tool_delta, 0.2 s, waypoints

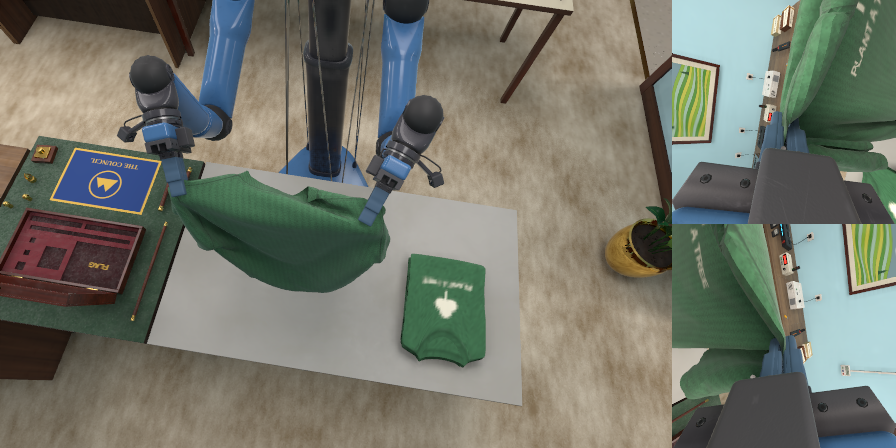R -280 704 360, 22 44 -87, -6 -88 -47, 6. L 90 705 307, -46 44 -77, 6 88 46, 7. Base. Camera 1396, 4 92 38, 100 -4 0

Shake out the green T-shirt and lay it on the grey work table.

R497563502499500500494 L498437501500500500499 B500500500
